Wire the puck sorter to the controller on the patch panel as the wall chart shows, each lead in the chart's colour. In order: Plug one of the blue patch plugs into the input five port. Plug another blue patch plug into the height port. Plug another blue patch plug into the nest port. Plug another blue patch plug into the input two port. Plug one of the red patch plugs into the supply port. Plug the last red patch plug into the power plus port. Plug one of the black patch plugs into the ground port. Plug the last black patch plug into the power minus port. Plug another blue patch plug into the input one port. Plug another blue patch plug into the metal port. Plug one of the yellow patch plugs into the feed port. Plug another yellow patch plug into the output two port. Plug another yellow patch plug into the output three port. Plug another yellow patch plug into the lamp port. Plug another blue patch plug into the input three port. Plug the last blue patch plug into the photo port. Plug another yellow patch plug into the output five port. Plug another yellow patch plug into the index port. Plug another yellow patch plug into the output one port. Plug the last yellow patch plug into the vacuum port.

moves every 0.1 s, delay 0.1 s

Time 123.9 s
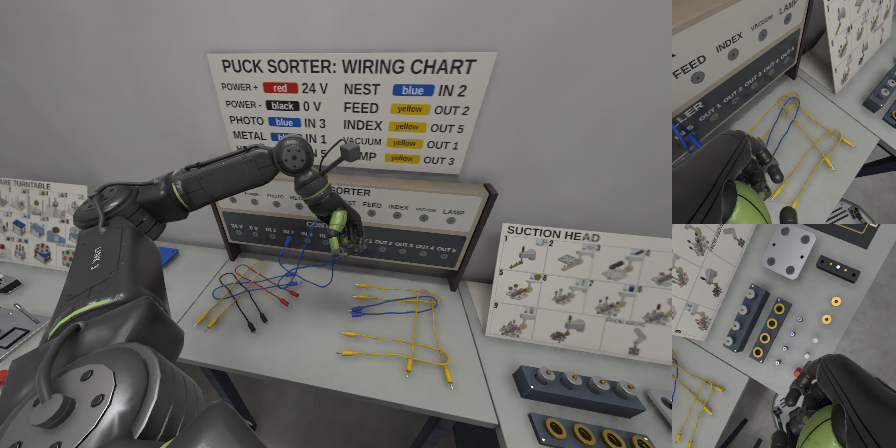C535 R608570252427549548557582504014t517527606i517567608m507543574r490540566l479540559e614555158 L507587337509576436434456439014t518474607i517433608m506456574r490460567l478461560e414555331 E536535

L503524499501516499500
L501512499501508499500
hold
hold
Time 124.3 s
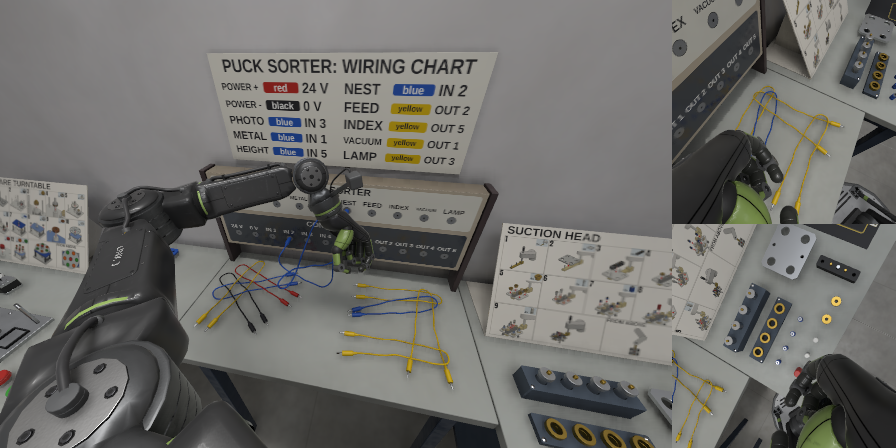C535 R608570252427549548557582504014t517527606i517567608m507543574r490540566l479540559e614555158 L508594337500577436425458450014t518473607i517433608m506456574r490460567l478461560e417557333 E536535

hold
L499499500
hold
L499499500
L498499500
hold
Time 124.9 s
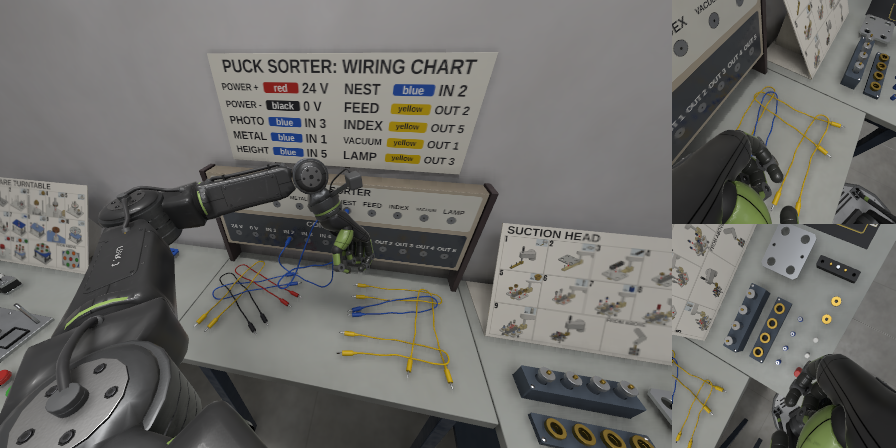C535 R608570252427549548557582504014t517527606i517567608m507543574r490540566l479540559e614555158 L508594337500577436425458449014t518473607i517433608m506456574r490460567l478461560e417557333 E536535

hold
hold
B500501503
B499505512
B499511524
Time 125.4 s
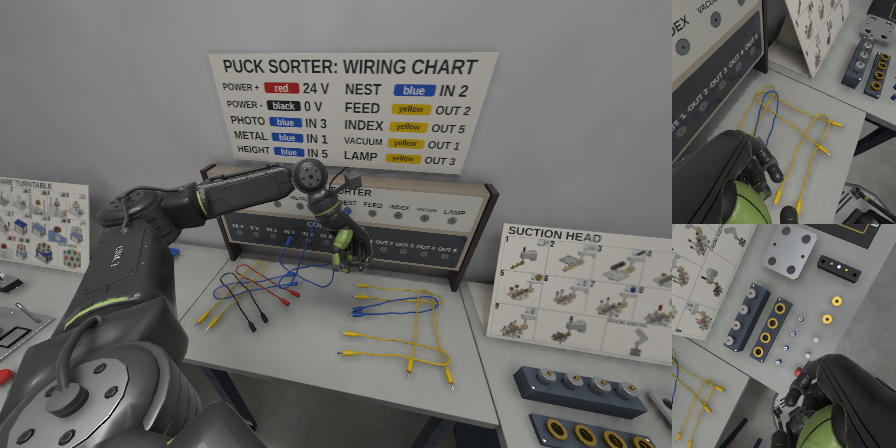C535 R608570252427548548557582504014t517527606i517567608m507543574r490540566l479540559e613555157 L508593337500577436425457449014t518473607i517433608m506456574r490460567l478461560e418557334 E536535

B498516537
B497521549
B496525559
B495529567
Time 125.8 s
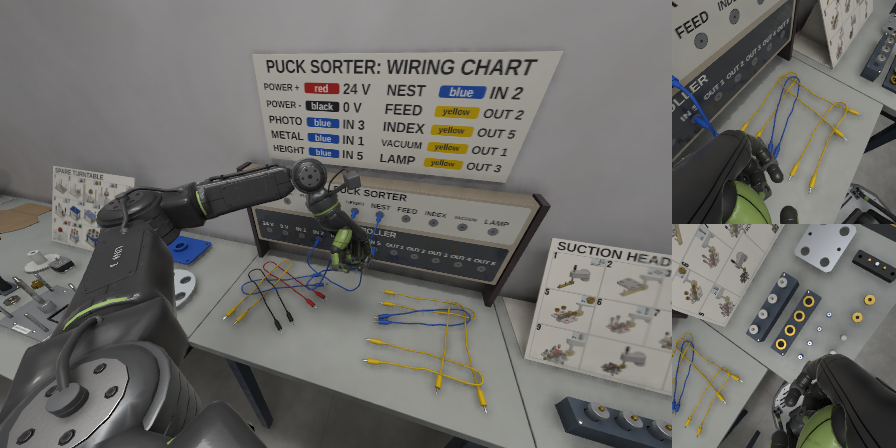C535 R607570252427549548557582504014t517527606i517567608m507543574r490540566l479540559e613555159 L507594338500577436425457449014t518473607i517433608m506456574r490460567l478461560e416557333 E536535

L499499499 B494531572
B494532576
B494533578
B494533577
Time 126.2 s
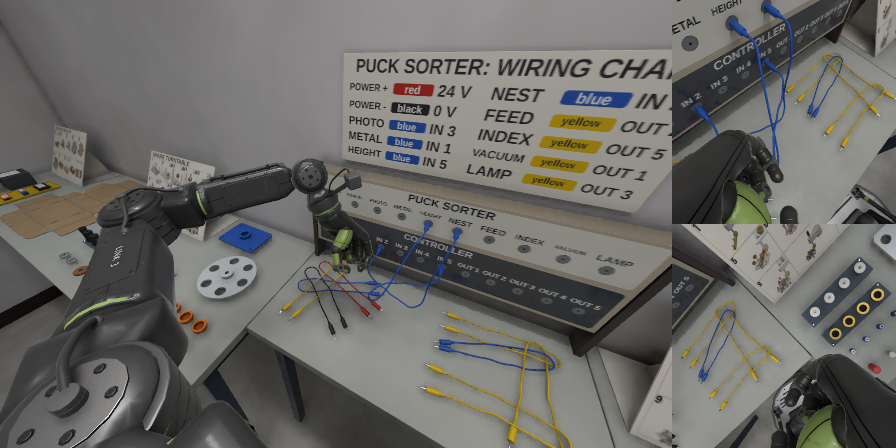C535 R608570252427549548557582504014t517527606i517567608m507543574r490540566l479540559e614555158 L508594337500577436425458449014t518473607i517433608m506456574r490460567l478461560e417557333 E536535

B494531573
B495529568
B496526560
B497521550
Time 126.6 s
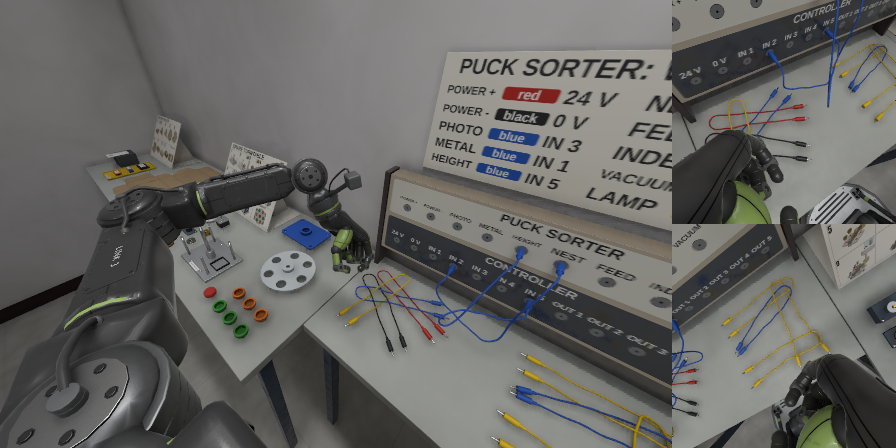C535 R608569252427549548557582504014t517527606i517567608m507543574r490540566l479540559e614555155 L508594337500577436425458449014t518473607i517433608m506456574r490460567l478461560e421557333 E536535

B497516539
B498511527
B499506514
hold
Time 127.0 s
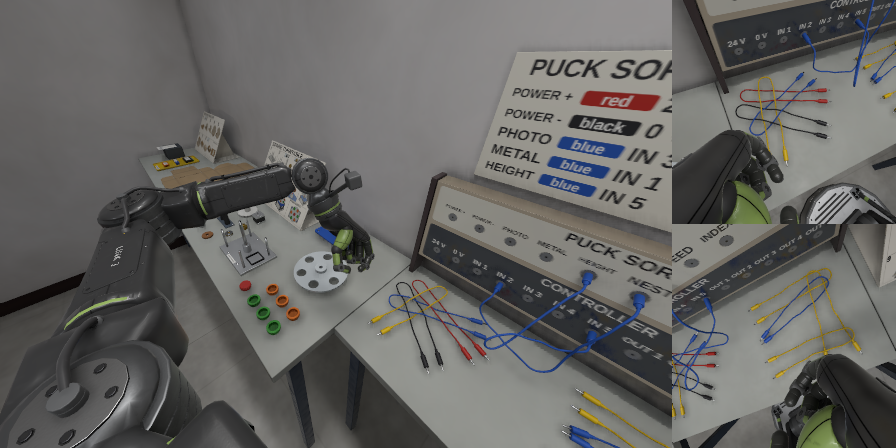C535 R608569252427549548557582504014t517527606i517567608m507543574r490540566l479540559e615555158 L508594337500577436425458449014t518473607i517433608m506456574r490460567l478461560e418557332 E536535

hold
hold
hold
hold
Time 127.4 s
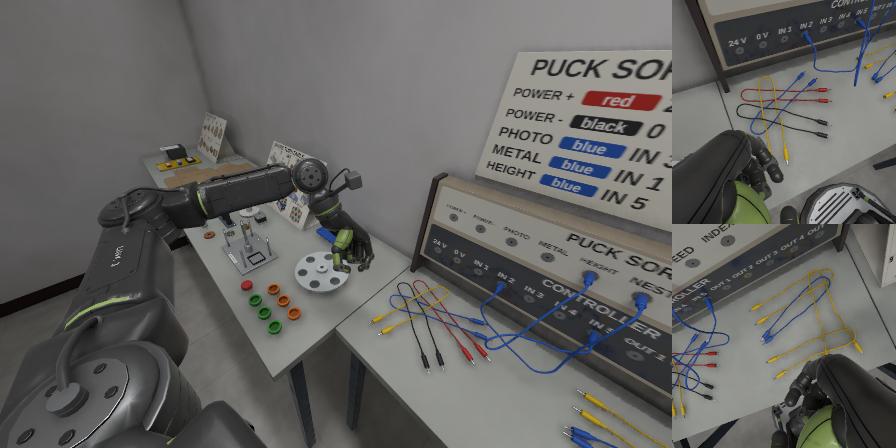C535 R608570252427549548557582504014t517527606i517567608m507543574r490540566l479540559e614555158 L508594337500577436425458449014t518473607i517433608m506456574r490460567l478461560e417557333 E536535

hold
E491501
E467501
E434501
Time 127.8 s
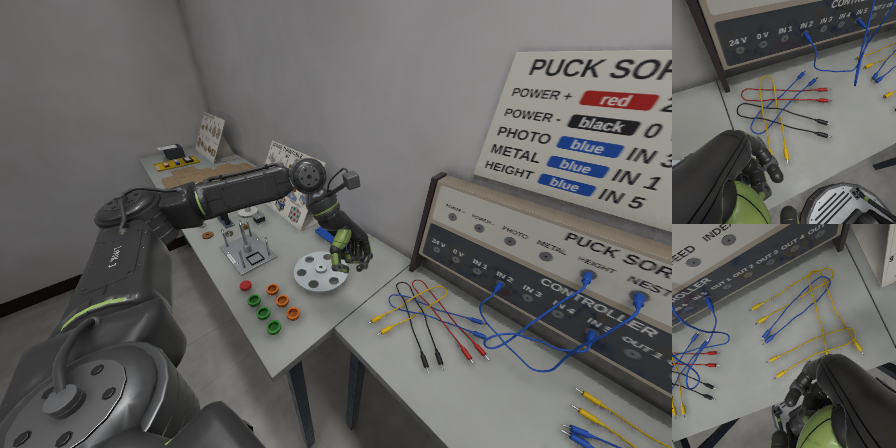C535 R607569256425549545557582507014t517527606i517567608m507543574r490540566l479540559e617555163 L504593338502577436427458446014t518473607i517433608m506456574r490460567l478461560e413557329 E534535

E401502
E377502
E366503
E370502
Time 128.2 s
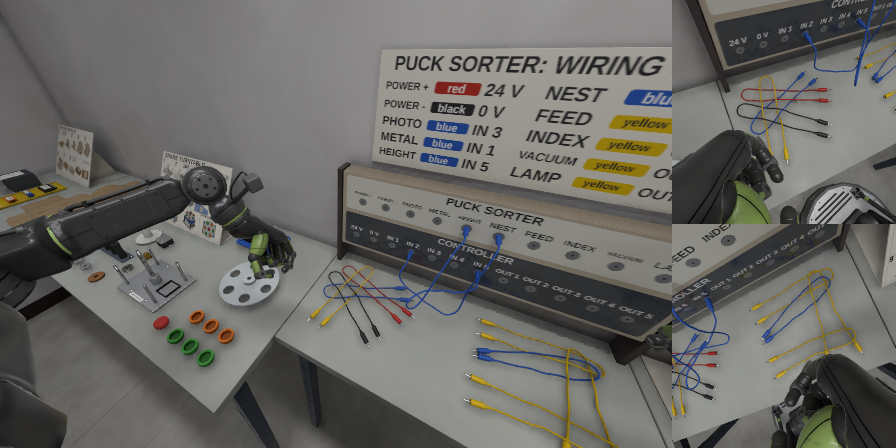C535 R583569302413549506548582532014t517527606i517567608m507543574r490540566l479540559e634555223 L454593328531577444459458419014t518473607i517433608m506456574r490460567l478461560e377557280 E507536

E389502
E421501
hold
hold
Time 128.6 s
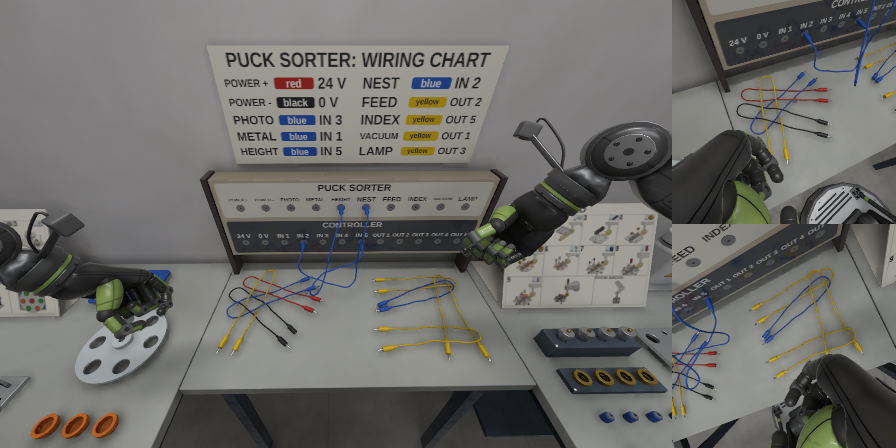C536 R548569328417549472532582548014t517527606i517567608m507543574r490540566l479540559e626555275 L419593303550577460494458410014t518473607i517433608m506456574r490460567l478461560e367557228 E484536

hold
hold
hold
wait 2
L506500506501501500500
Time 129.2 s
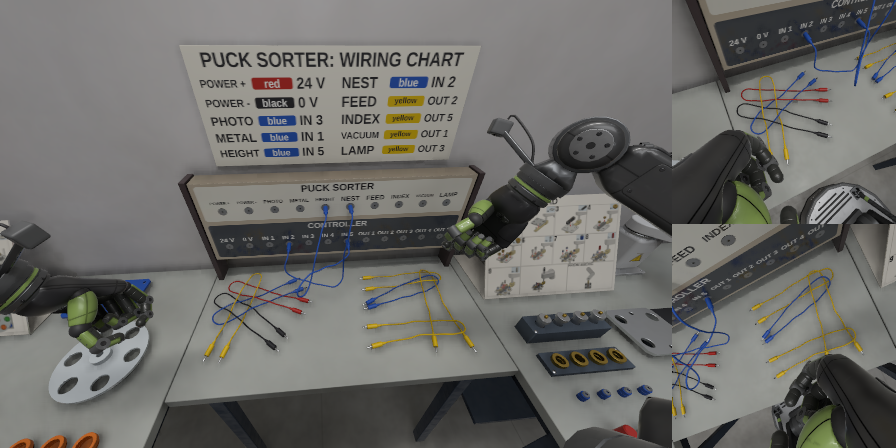C536 R546569330418549470531582548014t517527606i517567608m507543574r490540566l479540559e625555278 L418593301551577461496458410014t518473607i517433608m506456574r490460567l478461560e367557226 E483536

L513500514502501500500
L523501525504502500500
L531501535505504500500
L538502542506505499500
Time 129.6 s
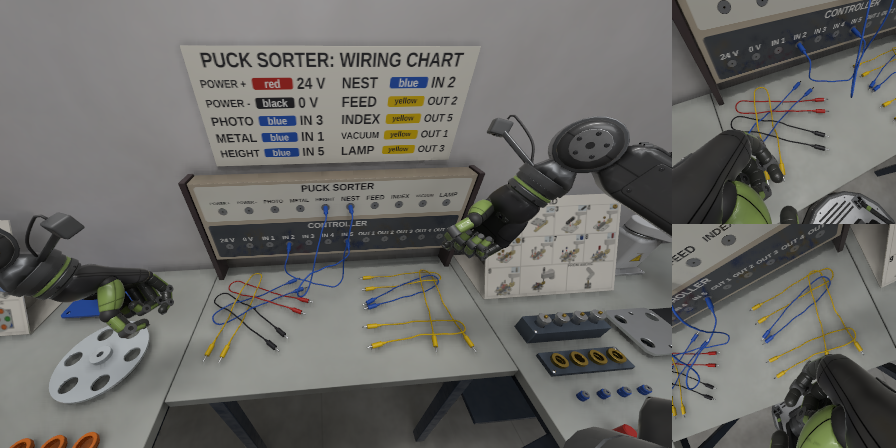C536 R546569330418549470531582548014t517527606i517567608m507543574r490540566l479540559e625555278 L427594312550578463492462408014t518473607i517433608m506456574r490460567l478461560e369558238 E483536

L541503546507504499500e518503549
L541506546508504499500e521502547
L540512543509505499500
L536524537510506499500
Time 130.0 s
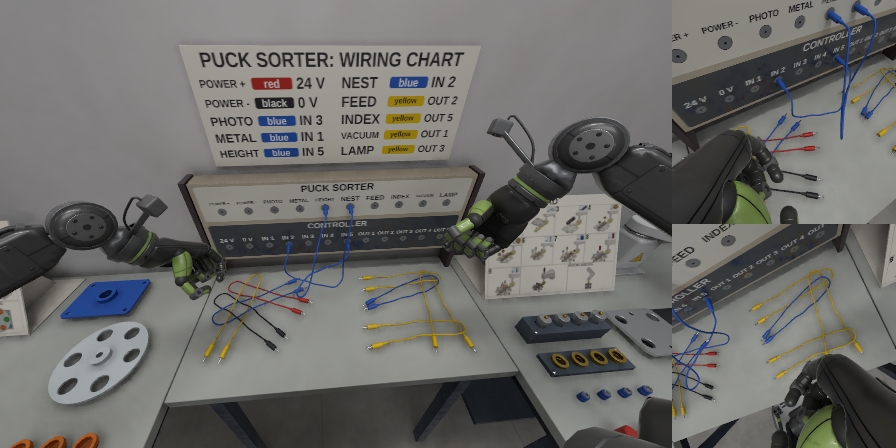C536 R546569329418549470531582548014t517527606i517567608m507543574r490540566l479540559e624555277 L444597331548581468484472405014t518473607i517433608m506456574r490460567l478461560e378560258 E483536

L531535531510506498500
L524548526511506497500
L519556522512507497500
L518558520511507497500e520536512
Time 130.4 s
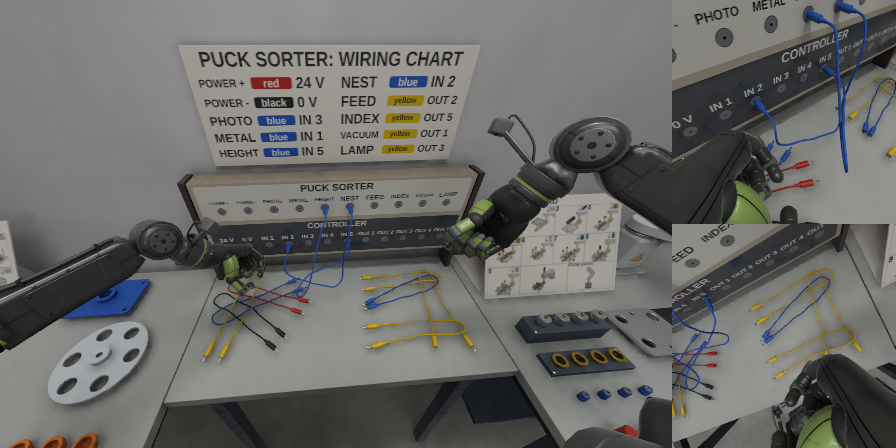C536 R546569329418549470531582548014t517527606i517567608m507543574r490540566l479540559e624555277 L455616344548584475474486405014t518473607i517433608m506456574r490460567l478461560e386572267 E483536

L518556519510506497500e523535512
L515550514509505498500e521532507
L512542506506503498500
L507527501504501499500
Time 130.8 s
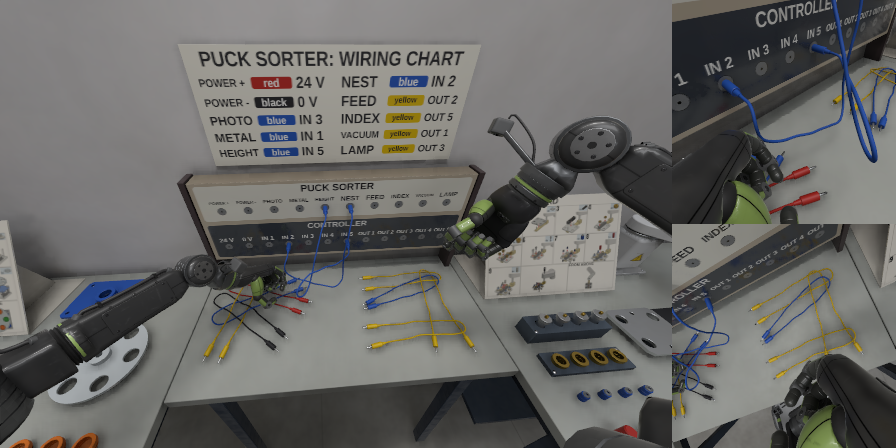C536 R546569329418549470531582548014t517527606i517567608m507543574r490540566l479540559e624555277 L463638351550585480466498406014t518473607i517433608m506456574r490460567l478461560e395586271 E483536

L504515498
L501505498
hold
hold
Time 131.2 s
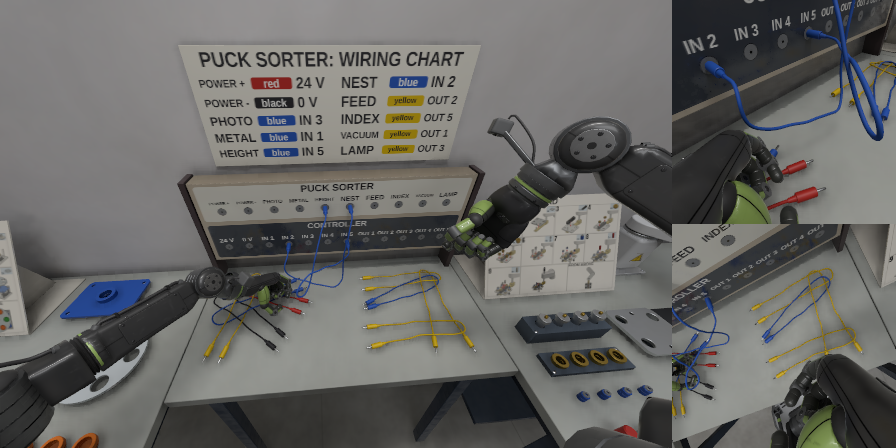C536 R546569329418549470531582548014t517527606i517567608m507543574r490540566l479540559e624555277 L464642351550585482466500406014t518473607i517433608m506456574r490460567l478461560e396588271 E483536

L505505498501500500500
L510511497501501499500
L514516496501501499500
L514516496502501500500
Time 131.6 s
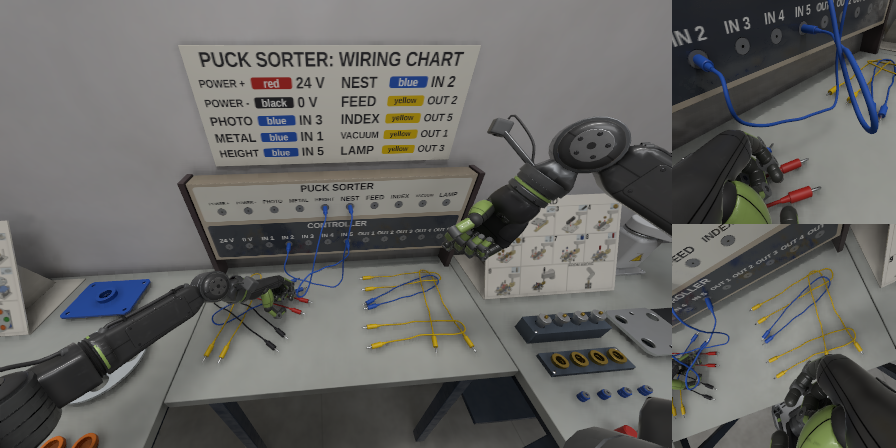C536 R546569329418549470531582548014t517527606i517567608m507543574r490540566l479540559e624555277 L468647350550585482465501406014t518473607i517433608m506456574r490460567l478461560e399591271 E483536

L510514497
L504511497
L501507497499500500500
L500504496498500500500
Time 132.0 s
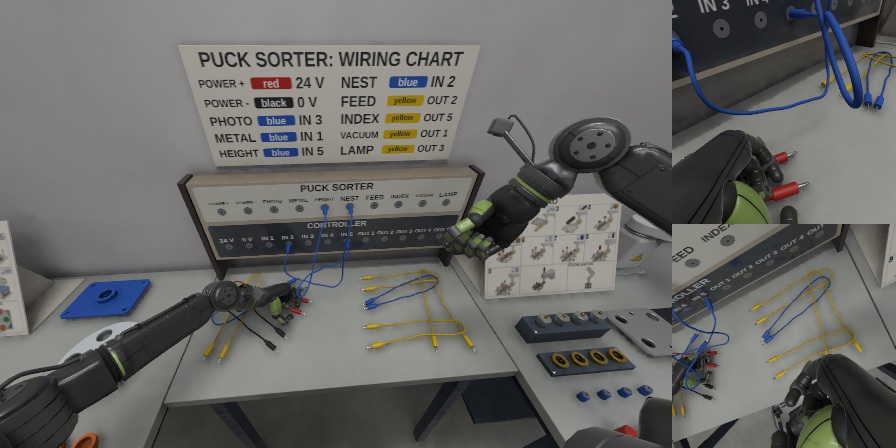C536 R546569329418549470531582548014t517527606i517567608m507543574r490540566l479540559e624555277 L470652349550585482464502407014t518473607i517433607m506456574r490460567l478461560e401594271 E483536

hold
L499500498
Lt500495499i500505500
hold
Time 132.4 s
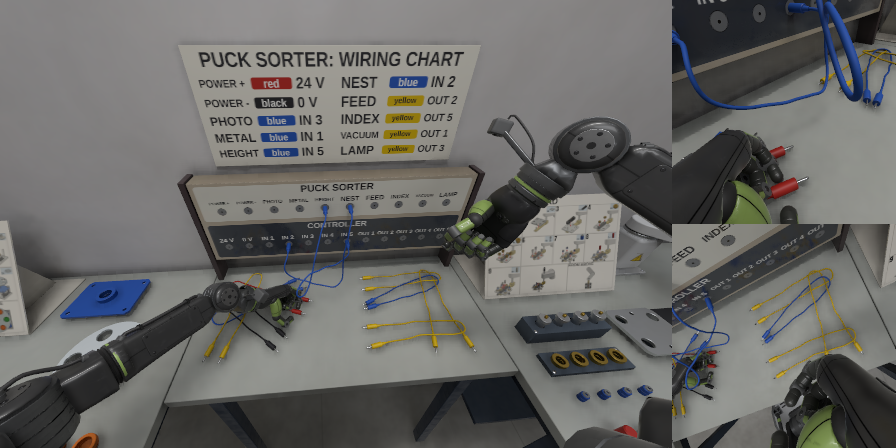C536 R546569329418549470531582548014t517527606i517567608m507543574r490540566l479540559e624555277 L471652349550585481464500407013t518473607i517434608m506456574r490460567l478461560e401594271 E483536

hold
Lt500498500i501505500
Li501505500
Lt500499500i501505500
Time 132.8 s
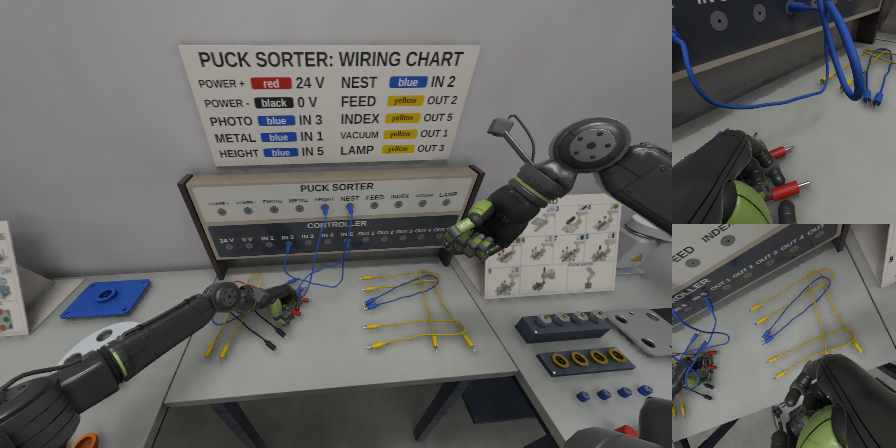C536 R546569329418549470531582548014t517527606i517567608m507543574r490540566l479540559e624555277 L470652349550585481464500407005t518468606i518440608m506456574r490460567l478461560e401594271 E483536

Lt500497500i500505500
Lt500496500i500505500
Lt500501500i500501500
Lt501493497i502507496m500500498r500500498l500500498
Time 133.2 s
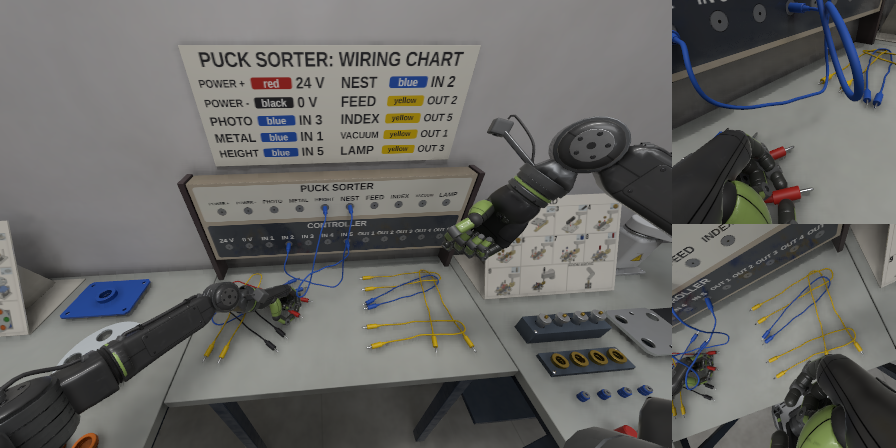C536 R546569329418549470531582548014t517527606i517567608m507543574r490540566l479540559e624555277 L470652349550585481464500407002t518467607i518443609m506456574r490460567l478461560e401594271 E483536

Lt502486492i503513491m500500497r500500497l501500497
L500498498t502481490i503517489m500500497
L500495498m500500497r500500497l501499497
L500492499m500500497r500500497
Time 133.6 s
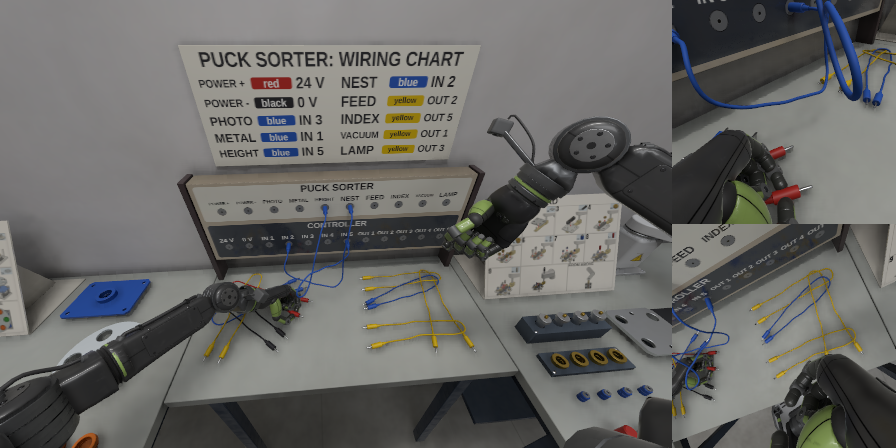C536 R546569329418549470531582548014t517527606i517567608m507543574r490540566l479540559e624555277 L471652348550585481464500407000t518466606i519444607m506456571r490460563l479461557e401594271 E483536

L500489499m500500497r500500497l501500498
L500485498m500500497r500500497l500500498e495489503
L499482498m500500497r500500497l500500498
L499487498
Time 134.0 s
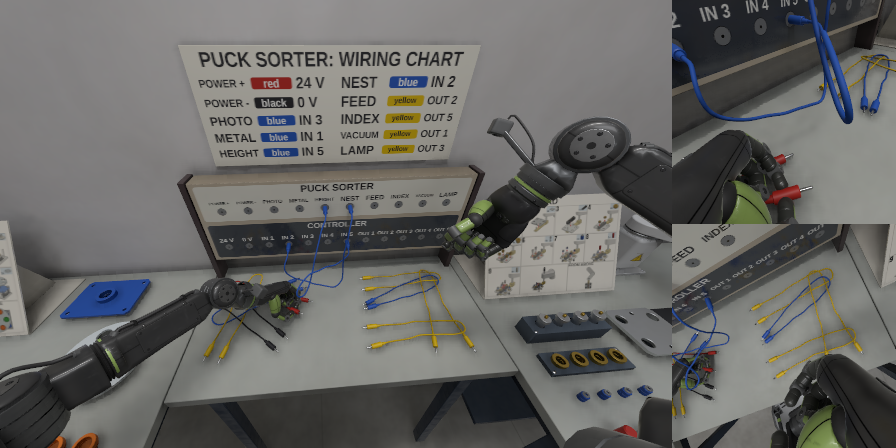C536 R546569329418549470531582548014t517527606i517567608m507543574r490540566l479540559e624555277 L471646348550585481464500407000t518465607i519444608m506456567r490460560l479460554e399590272 E483536

Lt502483489i503516489m500500497r500499497l500499498
hold
hold
L499491498499499500500m500499498r499499499l500499499
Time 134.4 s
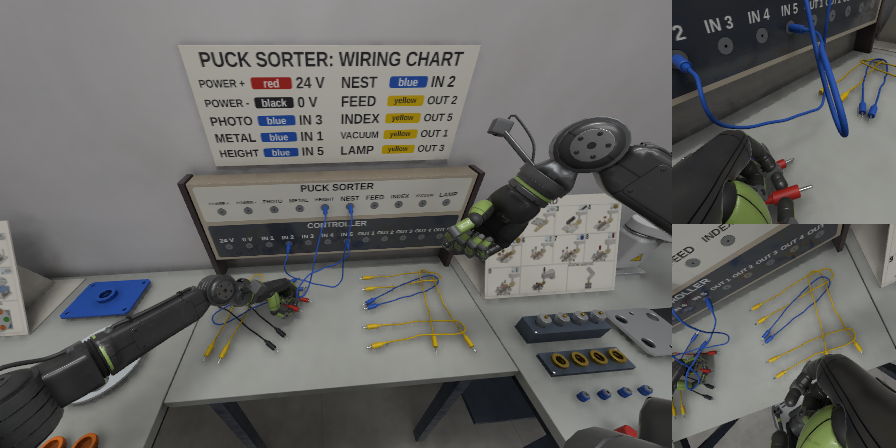C536 R546569329418549470531582548014t517527606i517567608m507543574r490540566l479540559e624555277 L471645348550585481464500407000t518465606i519444608m506456564r490459557l479459552e398589271 E483536

L498482496498498500500
L496470490494495498500
L495461483489491496500t502483490r500499499
L492455478486488494500
